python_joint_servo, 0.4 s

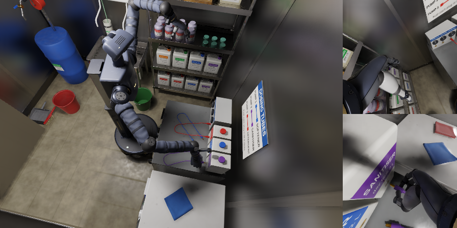R joints 70 54 -93 66 56 -60 132, 633 -499 38, 40 22 -89, -8 -96 -28, 3, tips 21 34 106, 18 57 108, 7 45 62, -11 43 55, -22 42 50. L joints -7 127 43 110 113 -75 43, 442 270 524, 0 0 -100, -100 0 0, 96, tips 15 12 123, 21 -106 124, 4 -106 125, -13 -107 122, -28 -104 102. Torso joints 778. Base. Camera 368 -807 1303, 2 49 -87, 100 1 4
right.servo_j([1.215, 0.945, -1.622, 1.143, 0.972, -1.043, 2.297])
right.gripper.move(0.003)
right.move_thumb(0.021, 0.034, 0.106)
right.move_index(0.018, 0.057, 0.108)
right.move_middle(0.007, 0.045, 0.062)
right.move_ring(-0.011, 0.043, 0.055)
right.move_little(-0.022, 0.042, 0.050)
left.servo_j([-0.114, 2.224, 0.749, 1.922, 1.969, -1.311, 0.756])
left.gripper.move(0.096)
left.move_thumb(0.015, 0.012, 0.123)
left.move_index(0.021, -0.106, 0.124)
left.move_middle(0.004, -0.106, 0.125)
left.move_ring(-0.013, -0.107, 0.122)
left.move_little(-0.028, -0.104, 0.102)
torso.move(0.778)
base.move(0.000, 0.000, 0.000)

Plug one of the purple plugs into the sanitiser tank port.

right.servo_j([1.212, 0.915, -1.614, 1.086, 0.975, -1.008, 2.252])
right.gripper.move(0.000)
right.move_thumb(0.020, 0.044, 0.101)
right.move_index(0.020, 0.046, 0.102)
right.move_little(-0.021, 0.042, 0.050)
